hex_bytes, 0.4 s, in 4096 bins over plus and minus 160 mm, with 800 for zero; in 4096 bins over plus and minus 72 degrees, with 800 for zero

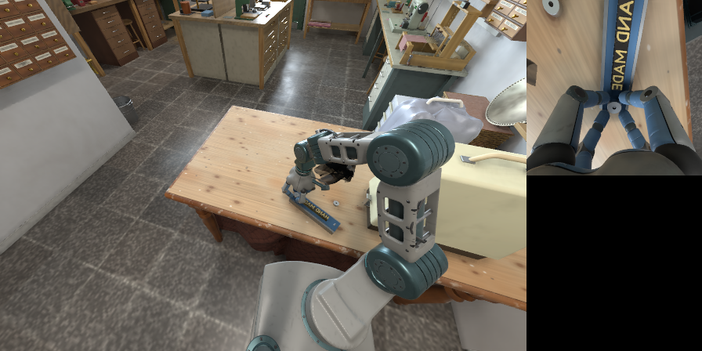R 144 677 426, 0 100 0, -99 0 -11, 30, tips 0 -24 157, 24 0 158, 0 24 157, -25 0 158. Camera 725, 0 79 61, 100 0 0

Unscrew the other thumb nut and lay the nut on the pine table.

7FF8037FB7FE802D49D07800800800800800800800800800800800800
